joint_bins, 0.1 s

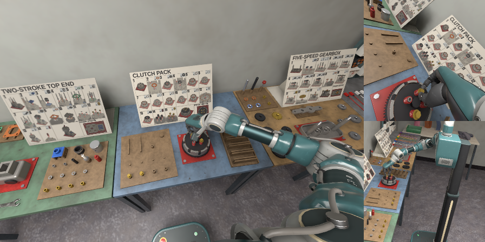R joints 36 54 -60 108 44 -49 21, 505 -142 904, 0 0 -100, 85 53 0, 1, tips 15 35 124, 16 57 125, 7 45 63, -10 42 57, -22 42 51. Torso joints 816. Base. Head -11 53. Camera 126 -19 1529, 59 -11 -80, -19 -98 0

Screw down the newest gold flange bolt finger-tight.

119 115 137 133 96 99 169 0 128 128 128 128 128 128 128 128 128 128 128 128 128 128 128 128 128 128 128 128 128
